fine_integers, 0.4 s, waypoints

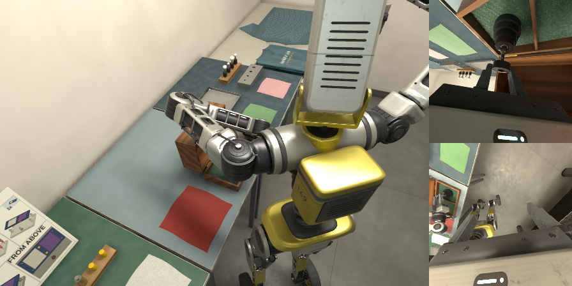R 351 -306 468, 0 0 -100, -1 -100 0, 110. L 379 109 125, 69 13 -71, -20 98 0, 35. Base. Camera -366 358 910, 67 -12 -73, -25 -97 -6
35055,-30589,46792,31403,-103,-24,11000,37929,10886,12522,-2343,23510,897,3491,0,0,0

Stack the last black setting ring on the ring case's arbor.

35056,-30582,46795,31400,-103,-23,11000,38118,10816,11694,-2347,23505,903,2490,0,-2,5
